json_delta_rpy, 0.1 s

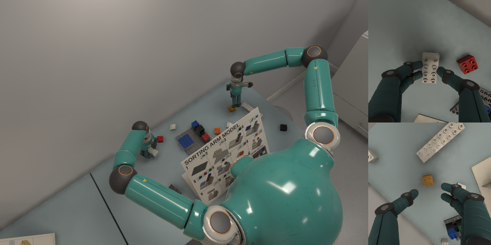R 492 -274 900, 0 0 -100, -87 50 0, 45, tips 0 -32 146, 12 31 147, -12 31 146. L 557 231 837, 0 0 -100, 38 -93 0, 25, tips 0 22 145, 12 -20 146, -12 -21 146. Base. Camera 4 304 1932, 46 -24 -86, -59 -80 -9

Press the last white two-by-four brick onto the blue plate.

{"left": {"position": {"x": -0.9, "y": -2.3, "z": 11.4}, "rotation": {"roll": 0.0, "pitch": -0.1, "yaw": 0.5}, "grip": 0.08}}
